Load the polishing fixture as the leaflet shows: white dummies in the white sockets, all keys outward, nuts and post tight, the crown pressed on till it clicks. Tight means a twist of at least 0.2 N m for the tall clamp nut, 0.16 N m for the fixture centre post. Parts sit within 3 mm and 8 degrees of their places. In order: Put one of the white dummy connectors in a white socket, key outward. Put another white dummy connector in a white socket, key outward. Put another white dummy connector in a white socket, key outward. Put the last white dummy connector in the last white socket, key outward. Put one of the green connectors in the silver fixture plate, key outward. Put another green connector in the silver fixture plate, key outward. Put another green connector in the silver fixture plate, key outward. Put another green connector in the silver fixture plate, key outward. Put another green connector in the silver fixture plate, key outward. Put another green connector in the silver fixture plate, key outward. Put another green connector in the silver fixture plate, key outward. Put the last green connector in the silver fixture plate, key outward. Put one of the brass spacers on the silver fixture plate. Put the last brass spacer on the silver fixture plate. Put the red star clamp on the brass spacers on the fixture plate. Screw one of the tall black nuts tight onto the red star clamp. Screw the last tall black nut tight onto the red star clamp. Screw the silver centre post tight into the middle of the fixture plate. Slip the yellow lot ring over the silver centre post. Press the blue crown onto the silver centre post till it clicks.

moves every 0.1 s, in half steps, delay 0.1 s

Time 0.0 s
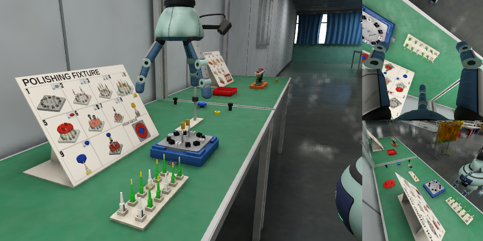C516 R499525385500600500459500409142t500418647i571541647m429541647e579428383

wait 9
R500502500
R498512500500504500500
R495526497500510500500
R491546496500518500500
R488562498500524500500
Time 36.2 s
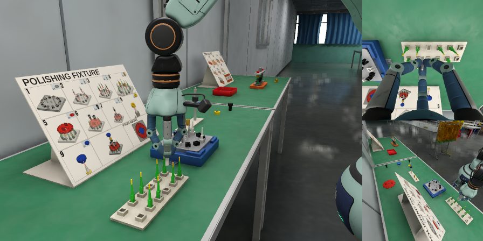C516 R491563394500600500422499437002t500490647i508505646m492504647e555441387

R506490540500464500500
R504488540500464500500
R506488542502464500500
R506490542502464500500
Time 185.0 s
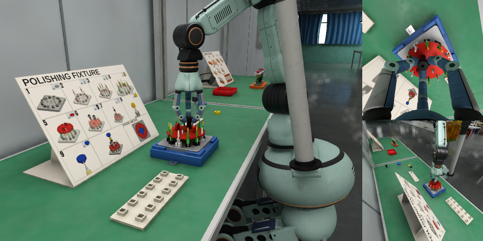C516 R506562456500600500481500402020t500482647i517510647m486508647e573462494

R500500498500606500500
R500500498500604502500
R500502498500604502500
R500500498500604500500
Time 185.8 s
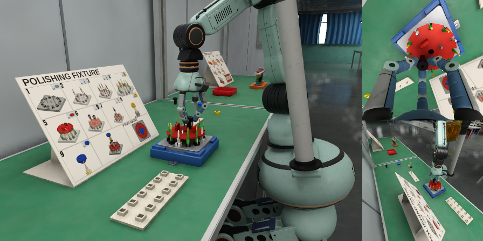C516 R506562455501600501403500522020t500481647i516510647m485508647e573462494

R498500498500604502500
R498500498500604500500
R498500498500606500500
R498500498502604502500
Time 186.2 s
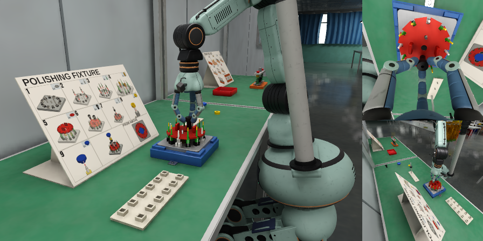C516 R506562455501600501448500585020t500482646i515510647m484508647e573462494

R496500497502604502500
R496500497500606502500
R498500500500606502500
R498500500500606500500
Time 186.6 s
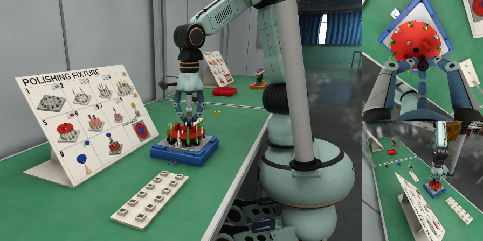C516 R506562455500600501524499597020t500483646i516511647m484508647e574462494

R498500500500606500500
R498498500500582502500
R498498500500538502500
hold
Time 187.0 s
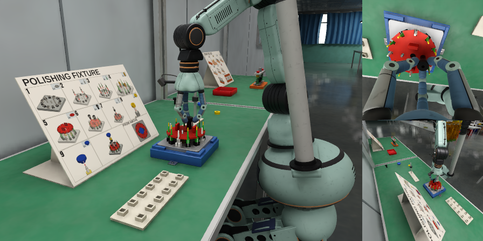C516 R506562455500600500573499569020t500483646i516511647m485509647e574462495

hold
R498500500500500500500t500506498i491493496m509494496
R498500500500492500500t500502499i497498499m503498499
R498500500500454500500t500499500i501501500m499501500
R498502500500416500500t500497500i503502500m497502500
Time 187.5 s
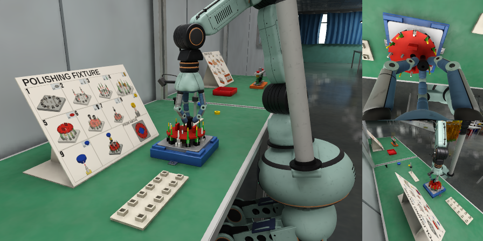C516 R506562455501600500569499573022t500482646i516511647m484509647e573462494

R498502500500398500500t500495500i504501500m497503500
R500500500500394500500
R500498500500394500500t500498500
R500498500500394498500t500499500m498501499
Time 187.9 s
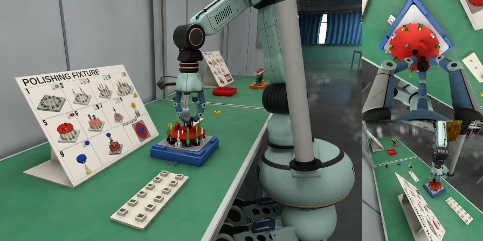C516 R506562455500600501499499600030t500477646i520513647m480511647e573462494

R500500500500396498500i501500499
R500500500498396500500t500499500i501499499
R500500502498396500500
R500500502500396500500
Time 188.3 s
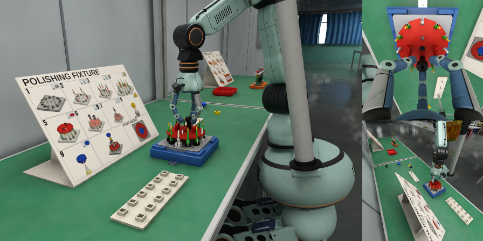C516 R506562455500600500428500569032t500477646i521512647m479512646e574462494

R500502500500396500500
R500502498500394498500
R500500500500394498500m501500500
R500500500500394500500
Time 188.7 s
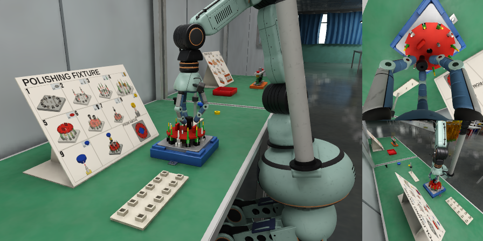C516 R506563455500600501400500496032t500476646i521512646m479512646e573462494

R500500500500396500500
R500500500500396500500
R500500500500396500500
R500500500500394498500
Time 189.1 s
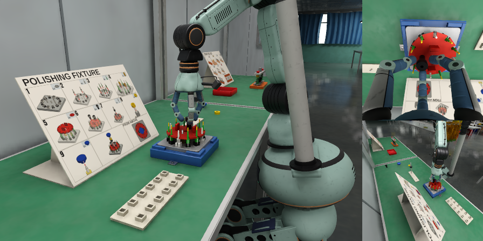C516 R506563455500600500433500426032t500476646i521512646m480512646e574462494

R500500498500396498500
R500500498500394500500
R502500500500394500500
R500500502500396500500
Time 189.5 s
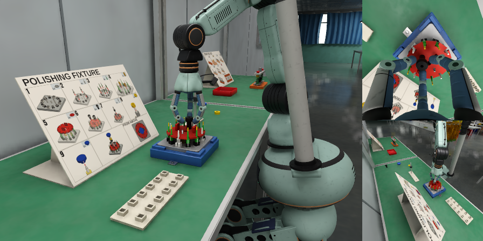C516 R506563455500600500507500400032t500476646i521512646m480512646e573462494

R498500500500396500500
R500498500500394498500
R500498500500394498500
R500500500500396500500t500504500i496498500m504498500
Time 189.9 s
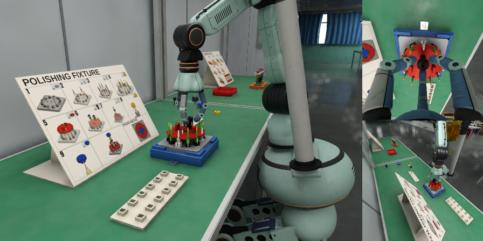C516 R506562455501600501576500435032t500476646i521512646m480512646e573462494

R500500500500396500500
R500500500500404500500t500504500i496498500m504497500
R500500500498438500500t500504500i496498500m504497500
Rt500504500i500499500m504497500
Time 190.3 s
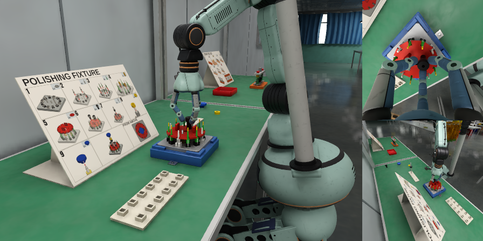C516 R506562455500600501600500502024t500481646i518511647m483510646e573462494

Rt500502500m502499500
Rt500507497i490493495m510495495
R500500500500508500500t500513493i481488489m517490489
R500500500502542500500t500514492i479488488m519489488
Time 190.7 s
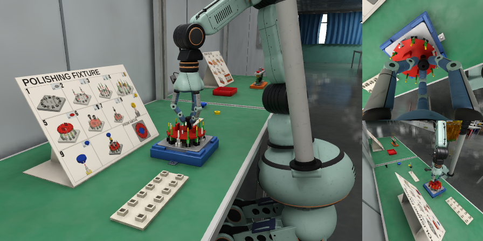C516 R506562455501600500600499505021t500482646i517511647m485509647e574462494

R498500500502580500500t500513493m518490489
R498500502500600500500t500514493i480488488m518490489
R500500502500604500500t500516492i477486486m520488487
R500500500500602502500t500518491i475485484m523487485
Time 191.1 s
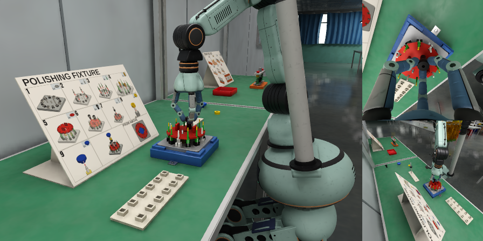C516 R506563455501600500585500448019t500483646i516510646m486509646e573462494

R500500500500602502500t500519490i474484483m524486484
R500500500500602500500
R500500500500604500500i474485483m523487484
R500500498500604500500
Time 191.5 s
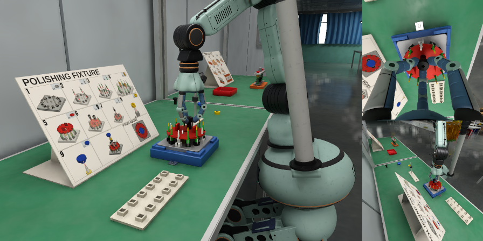C516 R506563456500600500524500403019t500483646i516510646m486508645e573462494

R500500498500602500500
R500500498500602500500
R500500498500602500500
R500498498500602502500
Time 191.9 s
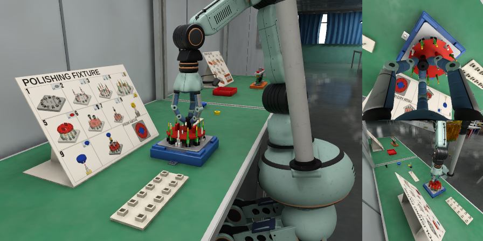C516 R506563456500600500449501414019t500483646i516510646m486507645e573462494

R500498498500602502500
R500500498500602500500
R499500496500602500500
R499498496500602500500
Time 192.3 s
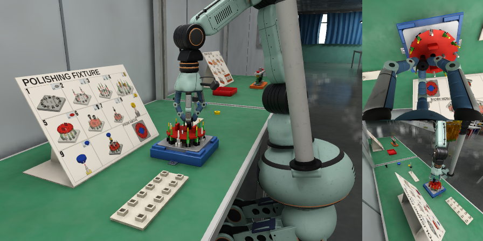C516 R506563456500600501403501474019t500483646i515510646m486507645e573462494

R498498498500602502500t500520489i476484484m524489484
R498500498500602502500
R498498498500602502500
R496498497500594500500
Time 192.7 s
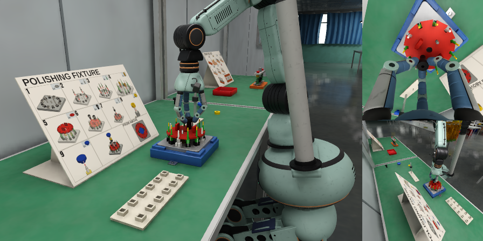C516 R506563455500600501413500549019t500483646i515510646m485507646e574462495

R496500497500584500500
R496500497500570502500
R496498497500556502500
R496500497500548500500
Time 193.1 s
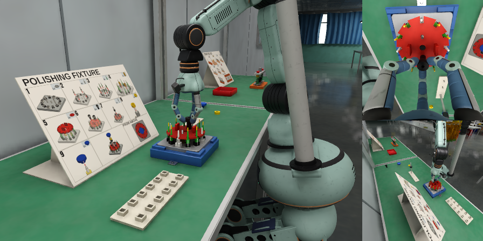C516 R506563455500600501455500589019t500483646i516509646m486508646e574462495

R494500499500542500500
R496498499502540500500
R496500499502540500500i474487483m522484484
R496500499500540500500
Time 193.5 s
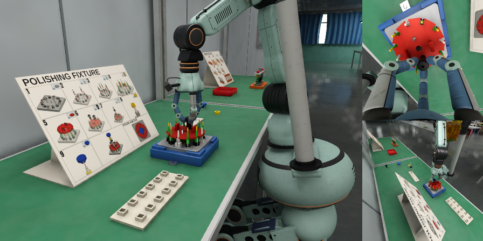C516 R506563455501600501486499599019t500483646i517506646m487512646e573462494

R498498500500538502500i474491484m521480484
R498498500500538502500
R498498500500540500500i472494485m519477484
R498498500500540500500
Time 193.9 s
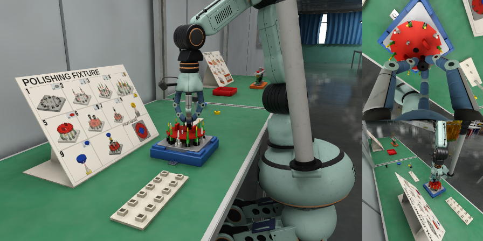C516 R506563455501600501515499599019t500483646i517504646m488513645e573462494

R498498500500540500500i472496485m518476484
R498498500500540500500
R498498500500540502500i471497484m517474483
R500498500500540502500
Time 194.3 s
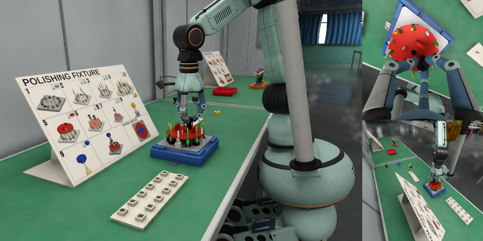C516 R506563455501600501543499590019t500483646i517505646m488513646e573462494

R500498500500540500500i471497484m517473483
R498498500500540500500
R498498500502538500500t501520489i470499484m516472483
R500498500502524500500
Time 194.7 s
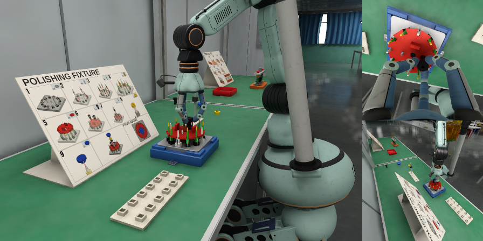C516 R506563455501600500568499574019t500484645i517505646m485509646e573462494

R500498502500510500500t501518490i469500484m521479483
hold
hold
R502498500t501514493i476497488m518487489
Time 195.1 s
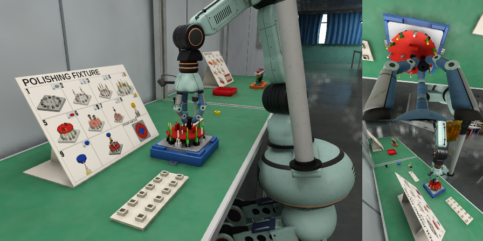C516 R505563455501600501572499569019t500484645i516506646m483506646e573462494

R502498500500494500500t500505498i492499497m506494497
R502498500500464500500t500499500i501501500m499500500
R500498500500434500500t500497500i502502500m497501500
R500498500500418500500t500496500i503502500m497502500
